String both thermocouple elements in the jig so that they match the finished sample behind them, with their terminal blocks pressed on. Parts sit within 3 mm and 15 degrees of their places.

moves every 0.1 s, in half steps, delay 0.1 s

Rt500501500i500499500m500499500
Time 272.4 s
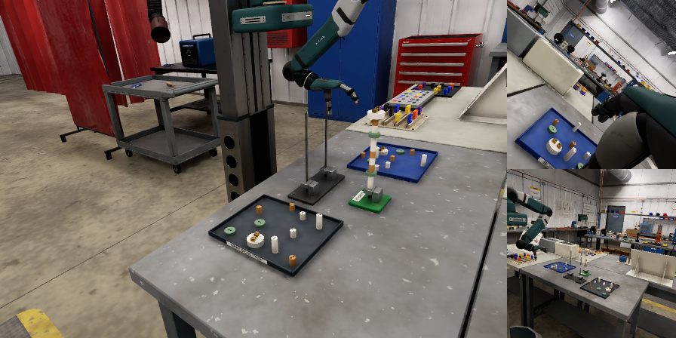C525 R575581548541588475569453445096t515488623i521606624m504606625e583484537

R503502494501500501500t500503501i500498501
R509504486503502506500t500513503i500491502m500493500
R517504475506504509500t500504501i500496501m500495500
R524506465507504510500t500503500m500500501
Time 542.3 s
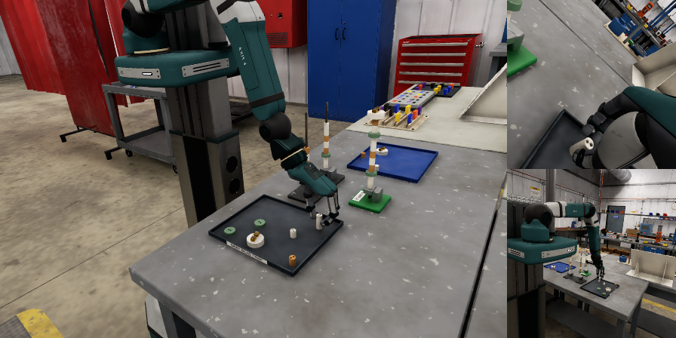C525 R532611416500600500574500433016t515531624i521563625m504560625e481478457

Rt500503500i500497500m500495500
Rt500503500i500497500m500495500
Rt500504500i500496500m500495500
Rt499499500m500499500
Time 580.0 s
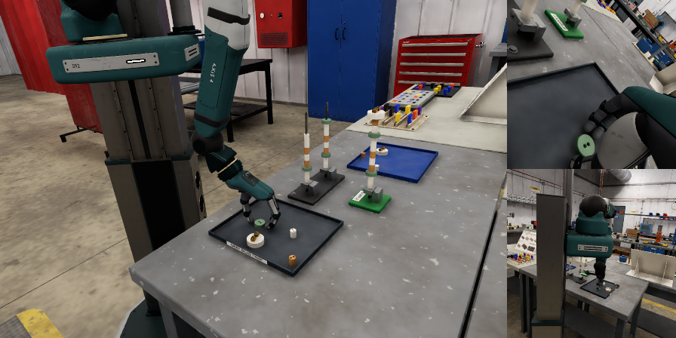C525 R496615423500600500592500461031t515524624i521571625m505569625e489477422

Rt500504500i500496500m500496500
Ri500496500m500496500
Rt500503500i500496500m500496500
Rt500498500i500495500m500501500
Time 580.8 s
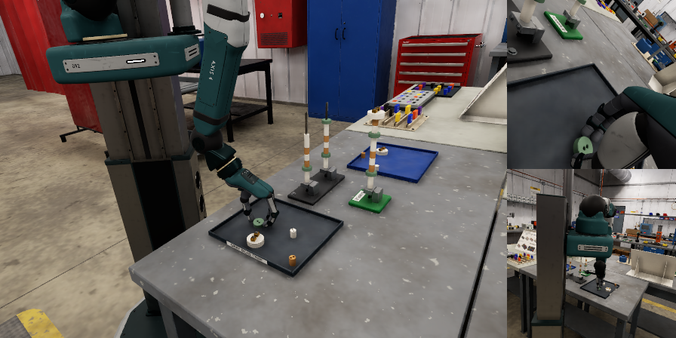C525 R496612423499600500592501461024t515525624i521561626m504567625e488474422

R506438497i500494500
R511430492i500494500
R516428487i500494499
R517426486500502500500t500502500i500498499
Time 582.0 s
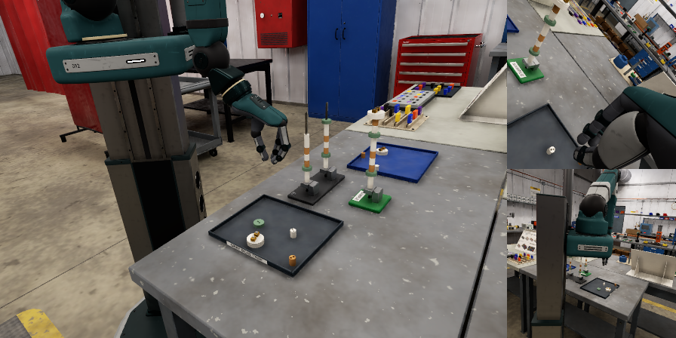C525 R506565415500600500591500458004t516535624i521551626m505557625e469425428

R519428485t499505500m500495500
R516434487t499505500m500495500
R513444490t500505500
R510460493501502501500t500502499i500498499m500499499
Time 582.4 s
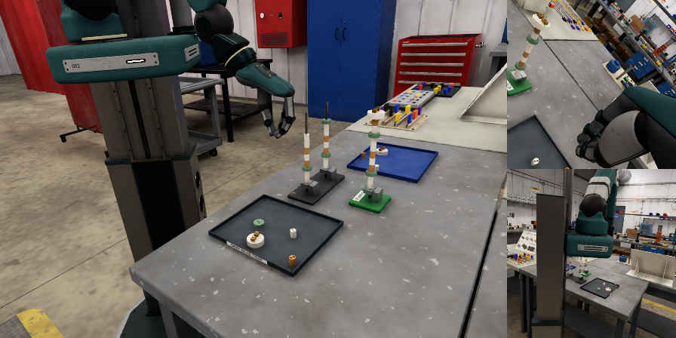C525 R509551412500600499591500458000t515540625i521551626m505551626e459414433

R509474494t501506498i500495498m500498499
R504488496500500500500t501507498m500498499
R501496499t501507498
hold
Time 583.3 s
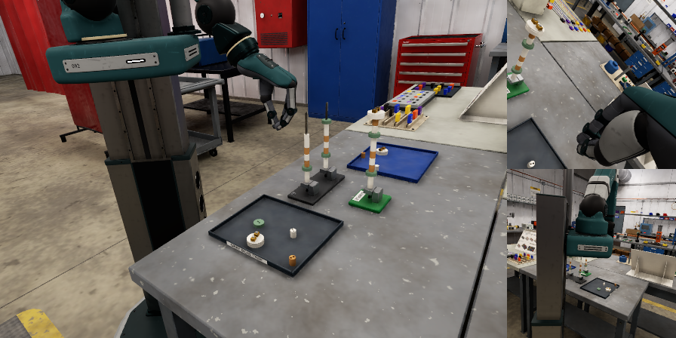C525 R509552412499600500590500457000t515541624i521551625m504551625e460416432

R480568508t500492500i500509500m500509500
R479572510t500494500i499506500
R479574510t500493500i500506500m500507500
R479574510t500494500i500506500m500506500
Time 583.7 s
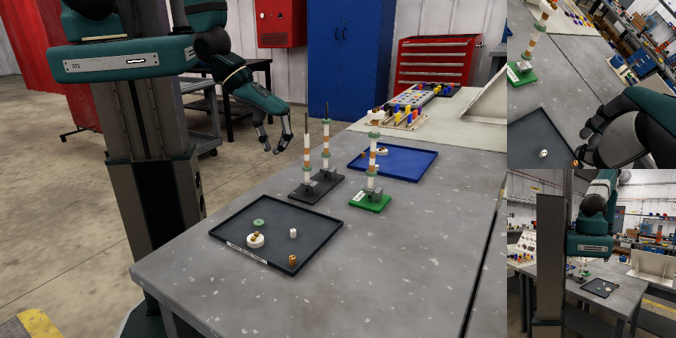C525 R505567414499600500590501457011t515534624i521560625m504560625e471428426

R479574513t500494500i500506500m500506500
R480574514t500494500i500506500m500505500
R480574517500498500500t500495500i500505500m500504500
R480574520t500494500i500505500m500505500
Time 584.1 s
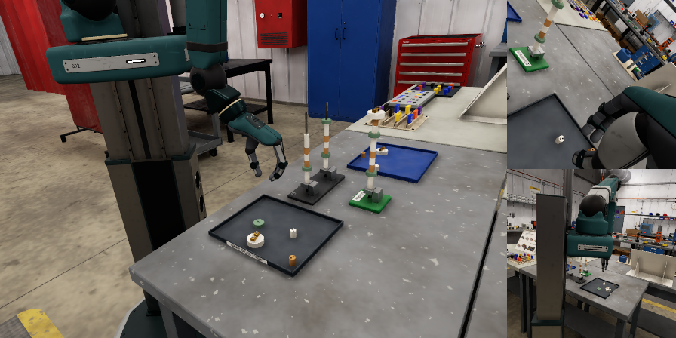C525 R501583417499600500590501457026t515527624i521567625m504567625e480445423

R481574521500496500500i500504500
R483570520t500495500i500505500m500505500
R483562517499498499500
R484552515499498499500t501497500i500503500m500503500
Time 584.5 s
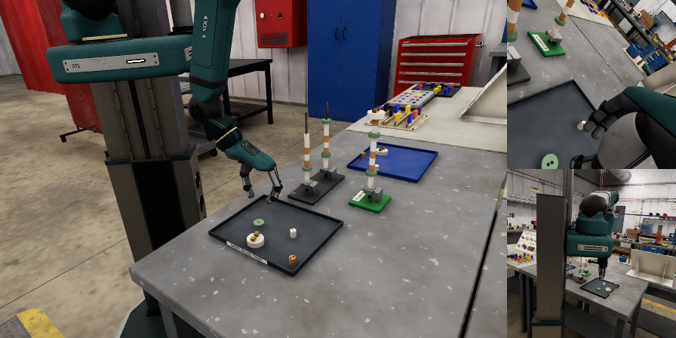C525 R497599421499600500591501459037t515521624i521573625m504573625e486462422

R489538511500498500500
R491526508
hold
R499502501
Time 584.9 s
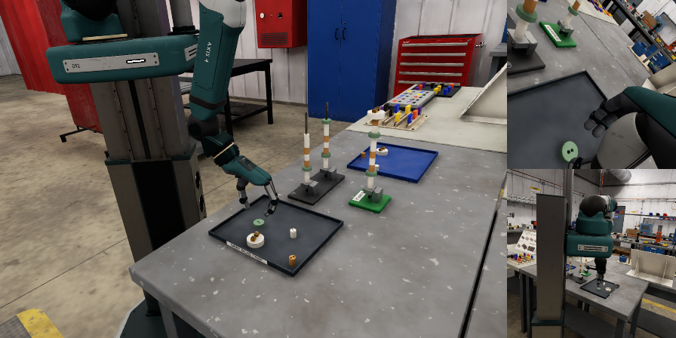C525 R495607423499600500592501461041t515519624i521575625m504575625e488468422

R500500500
hold
Rt500501500
R500504500t500500501
R500508500t500501500m500501500
R501514501t500505500i500497500m500500501
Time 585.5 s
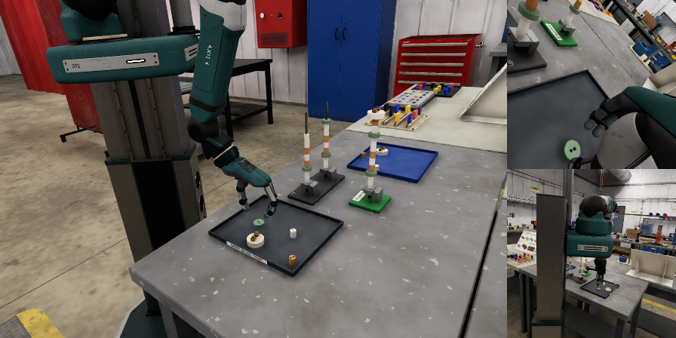C525 R495607423499600500592501461041t515519624i521575625m504575625e488469422

R503518500t500502500i500498500m500498501
R503520500t500503500i500498500m500499500
R500522500t500499500i500499500m500497500
R500520500m500498500
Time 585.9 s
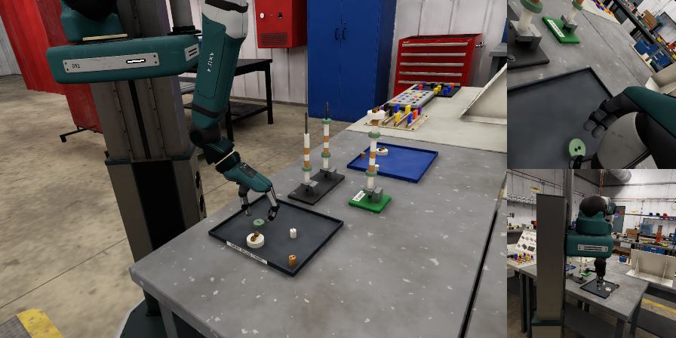C525 R495611423499600500592501461036t516522624i521573625m504574625e488474422

R500516500
R499512501
R500508500
R500504500
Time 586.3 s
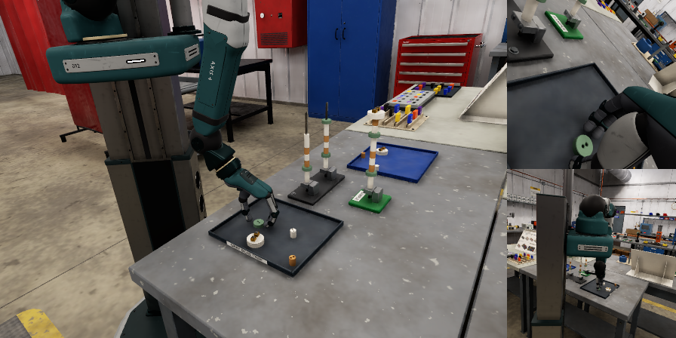C525 R495615423499600500592501461036t515521624i521572625m504572625e488477422

hold
hold
Rt500504500i500496500m500495500
hold
Rt500504500i500495500m500495500
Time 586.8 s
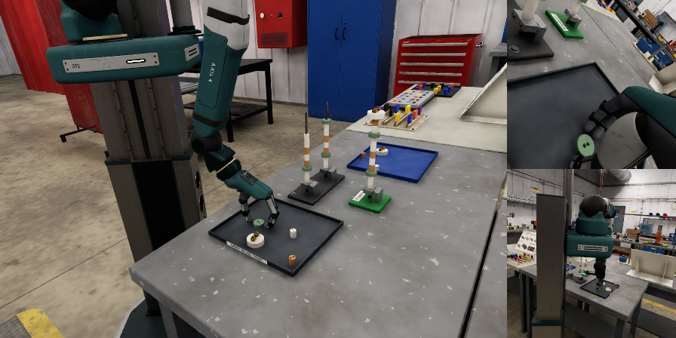C525 R495615423499600500592501461032t516523624i521570625m504570625e488477422

Rt500504500i500495500m500495500
Rt499504500i500495500m500495500
Rt499504500i500495500m500495500
Rt499500500i500499500m500499500
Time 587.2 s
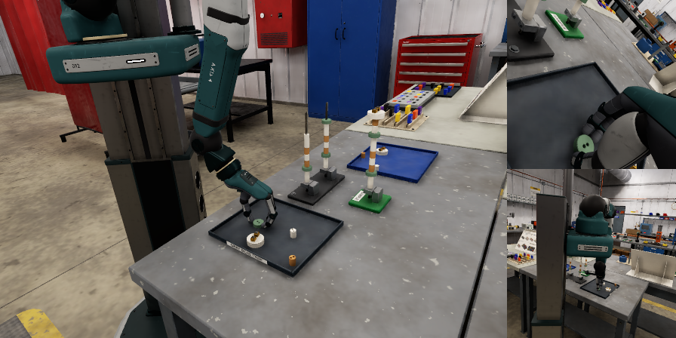C525 R495615423499600500592500461023t515526625i521565625m504565626e488477422

Rt500505499i500498499m500498499
Rt501508498i500497499
hold
Rt501508498i499496499m500496498
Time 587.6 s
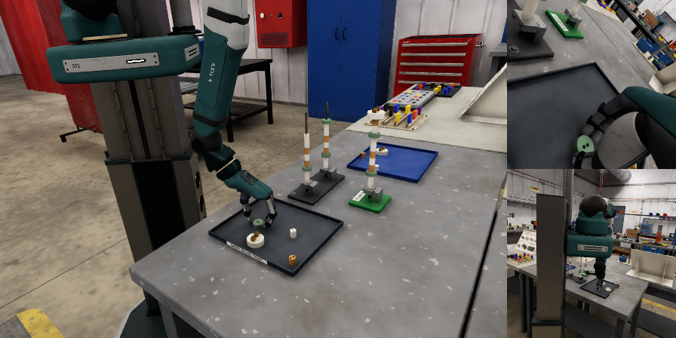C525 R495615423499600500592501461022t515527624i522564625m504564626e488477422

hold
Rt500507499m500496499
hold
hold
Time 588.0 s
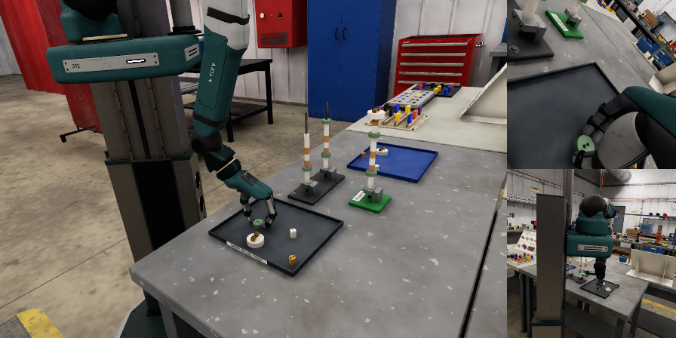C525 R495615423499600500592501461022t516527624i521564625m504564626e488477422

R500486500
R500470500
R501456499
R501446499
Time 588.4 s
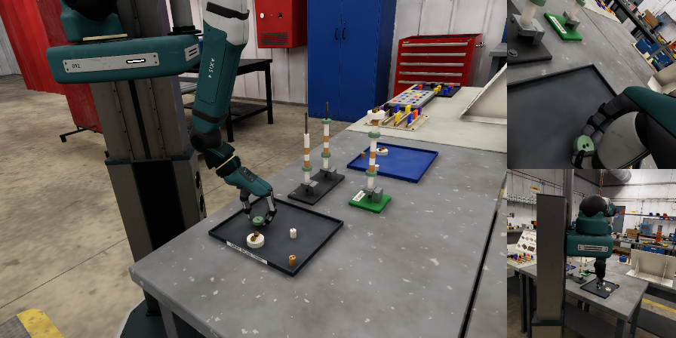C525 R495611423499600500592501461022t516527625i521564625m504564626e488471422

R509438494
R513434490
R516432487
R517432486500502500500
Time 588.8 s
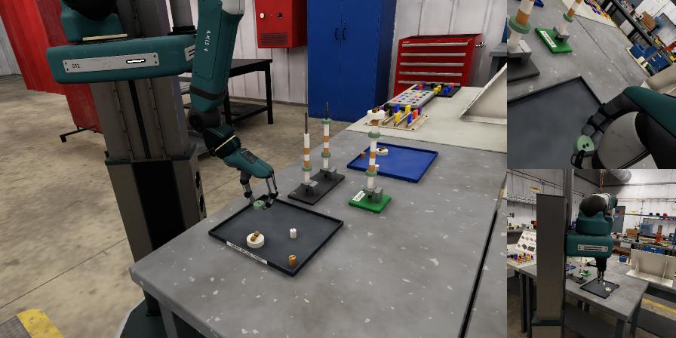C525 R497597422500600500592500460022t516527625i521564625m504564626e485456423

R517434486
R517434486500502500500
R517434486
R517434486
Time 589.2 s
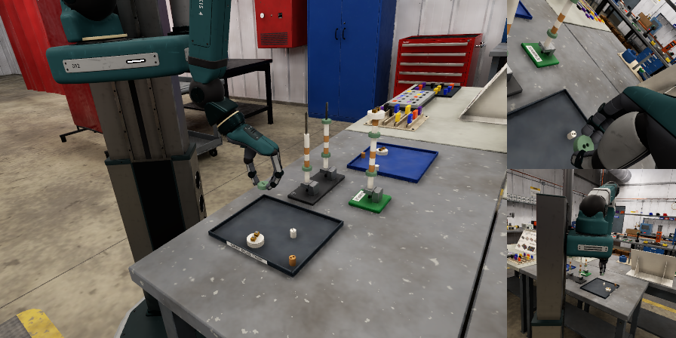C525 R501583419500600500591500459021t516527625i521564625m504564626e479440425

R516436487500502500500
R517434486
R517434486
R517434486
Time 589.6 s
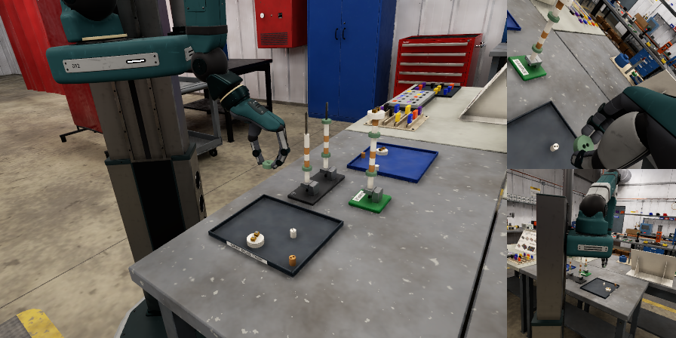C525 R505568416500600500591500458021t516527625i521564625m504564626e470426428

R517434486500502500500
R518434487
R517442489
R513452490
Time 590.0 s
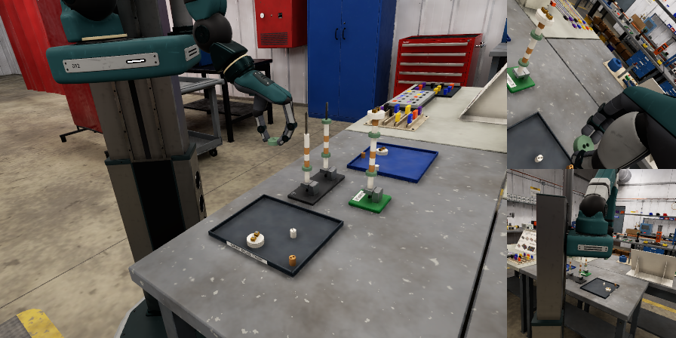C525 R509554413500600500591500458021t516527625i521564625m504564626e460415432

R509464492
R506476494
R503488497t499507498i500496499
hold
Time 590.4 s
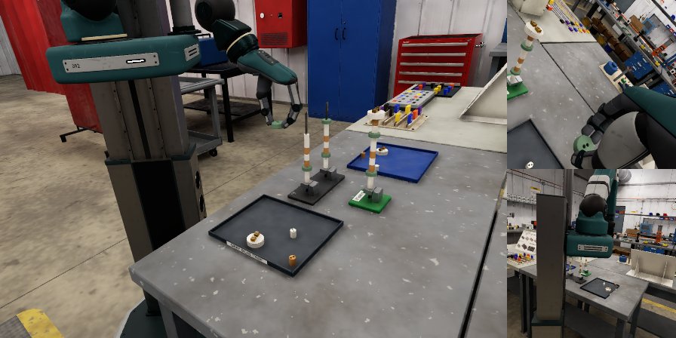C525 R510547412500600499590500457021t516527625i521564625m504564626e456412434

R500500500
hold
B500500499
B496500493
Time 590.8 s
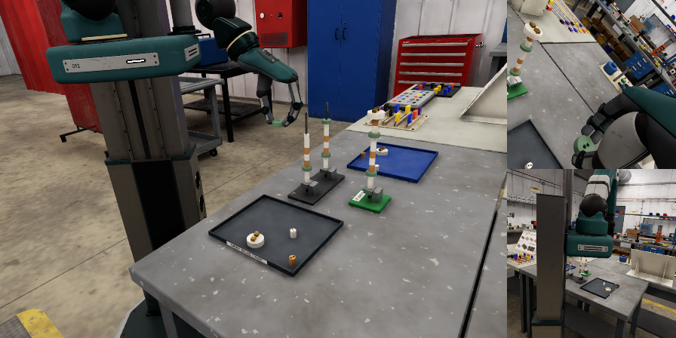C525 R510547412500600499590500457021t515527624i521564625m504564626e456412434

B489500482
B480500472
B473501464
B466501457
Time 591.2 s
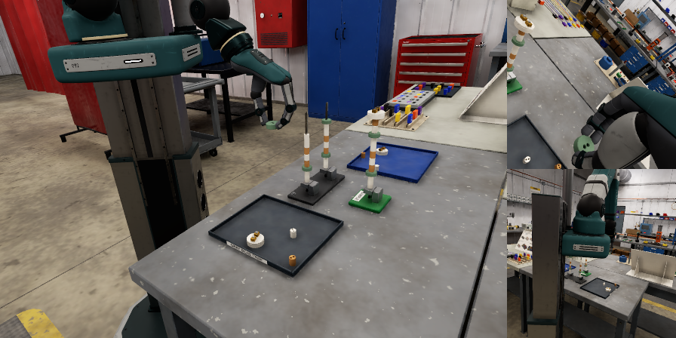C525 R505547409500600500586500450021t515527624i521564625m504564626e452412437

B460501449
R500500500 B456501442
R497500500500502500500 B454502434
B452502430
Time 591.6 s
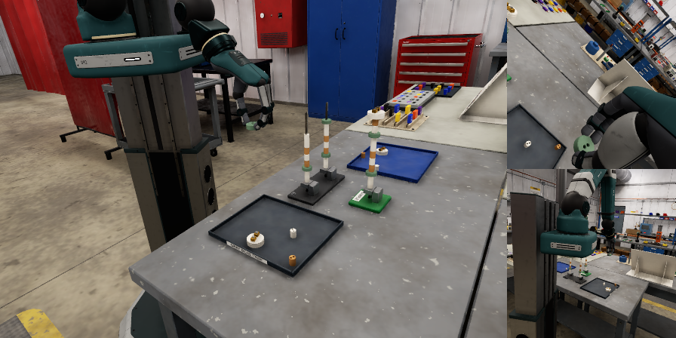C525 R494547411500600500576500435021t515527624i521564625m504564626e447412448

B452502429
B453502430
B456501434
B461501440
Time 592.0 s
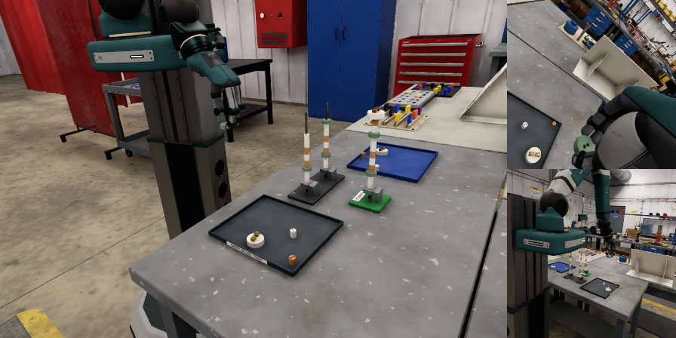C525 R481547415500600500559500419021t515527624i521564625m504564626e444412461

B466501446
R500500497 B472500456
B480500468
B488500479
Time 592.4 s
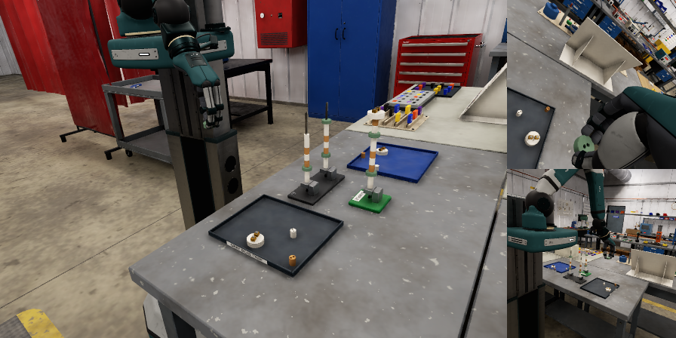C525 R474547419500600500547500412021t515527624i521564625m504564626e443412470

R499500499 B495499489
B496499496
R501500499 B491499498
B484499499
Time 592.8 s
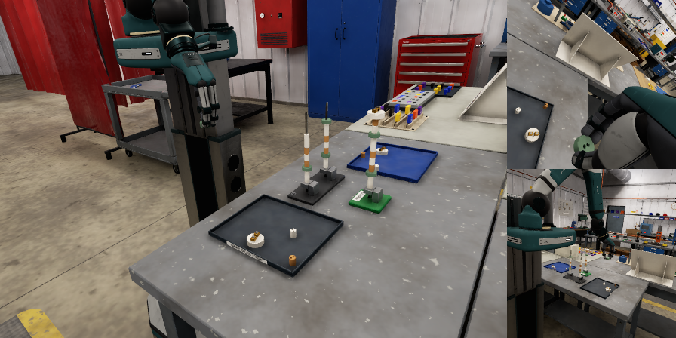C525 R473547420500600500544500410021t515527624i521564625m504564626e444412472

B477499499
B470500499
B464500499
B458500500
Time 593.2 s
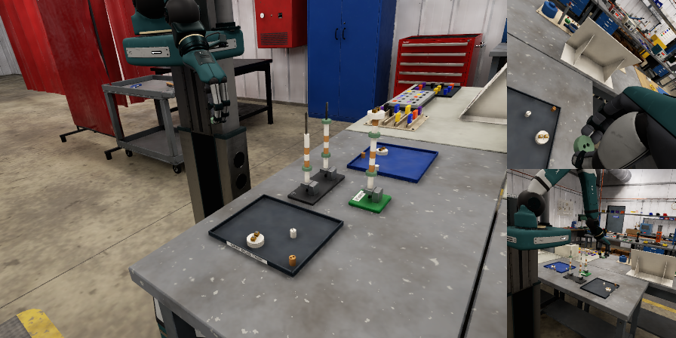C525 R479547428500600500544500410021t515527624i521564625m504564626e452412482

B453499501
Rt501507498m500496498 B448499500
B444500499
B440500498
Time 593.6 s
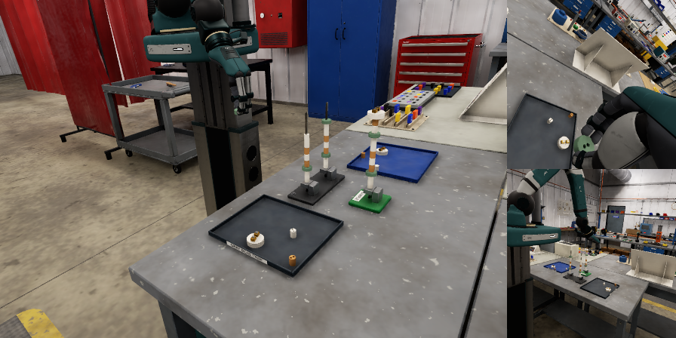C525 R493547445500600500545500410021t515527624i521564625m504564626e465412499

B436500499
B433500500
B431500500
B428500500
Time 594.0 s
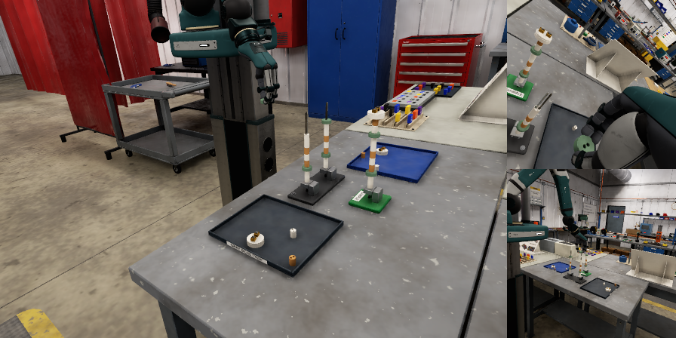C525 R510547468500600500544500410021t515527624i521564625m504564625e483412522

B427500500
B427500500
B428500500
B428500500
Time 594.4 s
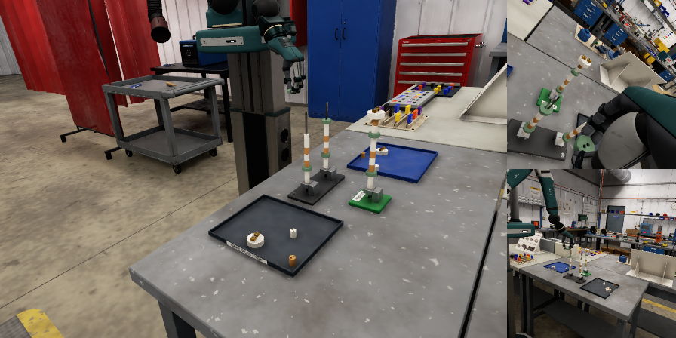C525 R529547493500600500544500410021t515527624i521564625m504564625e502412547

B429500500
B431500500
B433500500
B436500500
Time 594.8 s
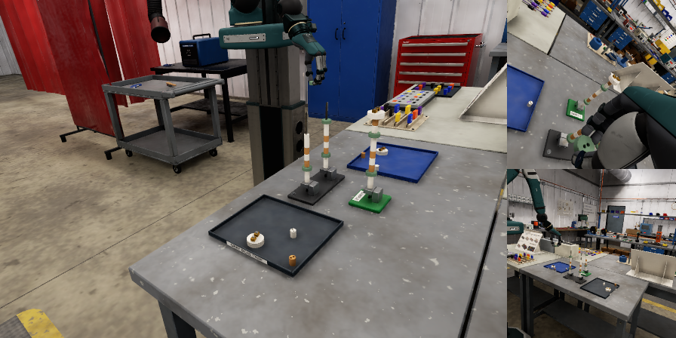C525 R548547517500600500544500410021t515527624i521564625m504564625e521412571

B440500500
B445500501
B449500501
B454500500
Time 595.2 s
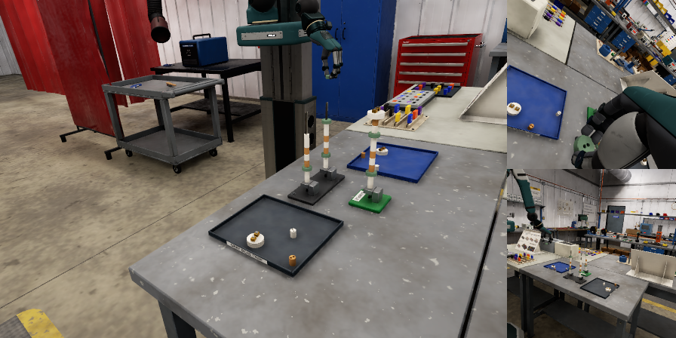C525 R564547537500600500544500410021t515527624i521564625m504564625e536412590

B460500500
B466500500
B471500500
B478500500
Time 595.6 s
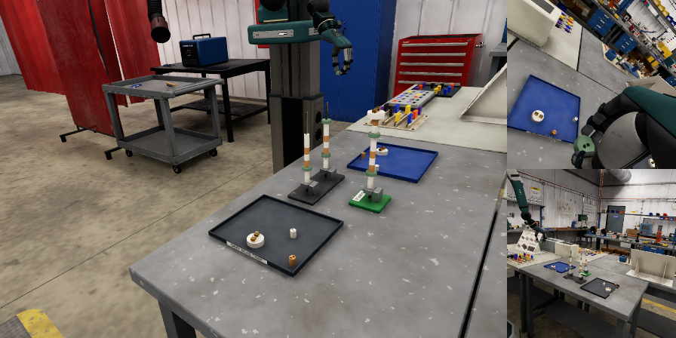C525 R574547550500600500544500410021t515527624i521564625m504564625e545412602

B485500500
B491500500
hold
R500500500500500500500
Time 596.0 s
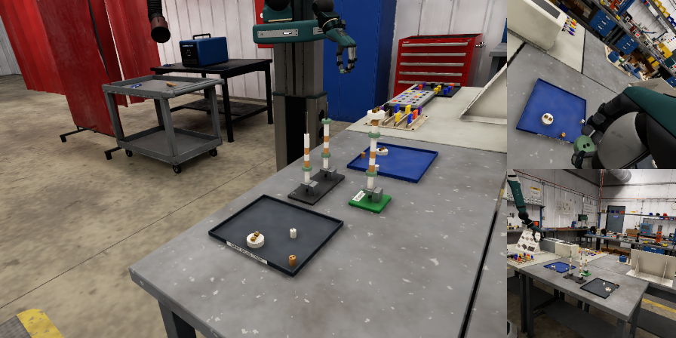C525 R578547555500600500544500410021t515527624i521564625m504564625e548412606

hold
hold
hold
R492500486500504500500
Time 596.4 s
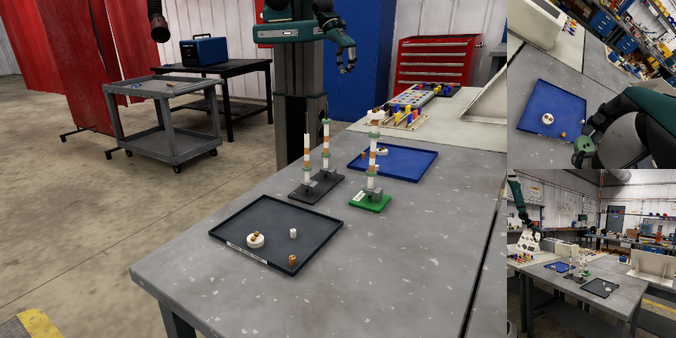C525 R578547555500600500544500410021t515527624i521564625m504564625e548412606

R483500466500508500500
R475500449500512500500
R471500436500514500500
R464500426500516500500
